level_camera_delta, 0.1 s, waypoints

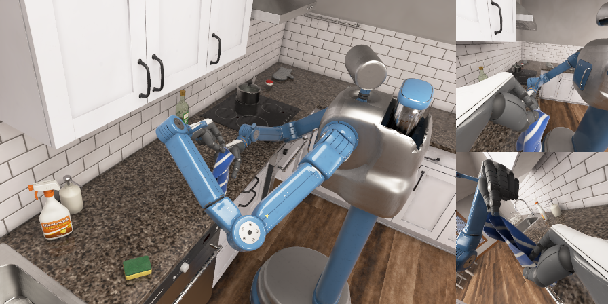R 106 943 1199, 12 38 -92, -99 0 -13, 6, tips 22 46 177, 22 85 178, 8 62 105, -14 57 94, -30 55 85. L 61 778 1160, 67 74 7, -9 17 -98, 0, tips 22 -57 175, 23 -76 177, 9 -64 89, -15 -61 80, -31 -59 73. Camera 2037, 6 56 82, 99 -11 0

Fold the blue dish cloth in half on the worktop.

R500500500500500500494t500506500i501494500m501500501r500500500l501500500 L500501500499499500500t505466485i507535482m500500500r501501501l501500501
